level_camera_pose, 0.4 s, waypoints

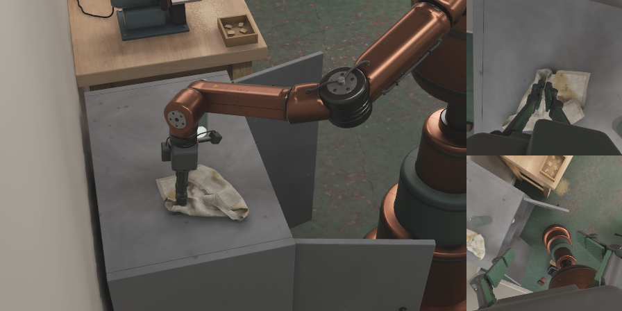R 166 851 1801, 0 100 0, 53 0 85, 138. L -162 1233 1236, -10 99 -1, -15 0 99, 7. Camera 2177, -2 67 75, 100 3 0
R541713700500600500553500585138 L460808559490599499485500599007

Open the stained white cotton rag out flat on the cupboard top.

L460808559490599498485500599000
